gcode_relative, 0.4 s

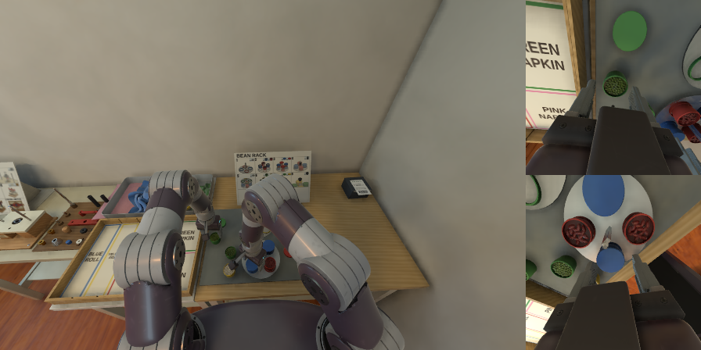R 332 30 84, 0 0 -100, -59 -81 0, 67. L 470 221 68, 0 0 -100, -5 -100 0, 62. Base. Camera 26 0 867, 72 -2 -69, -3 -100 0

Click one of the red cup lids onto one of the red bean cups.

T1 G91 G1 X-7.2 Y-98.0 Z4.2 A0.1 B0.0 C24.5 S66.6
T2 G91 G1 X0.1 Y-0.3 Z0.1
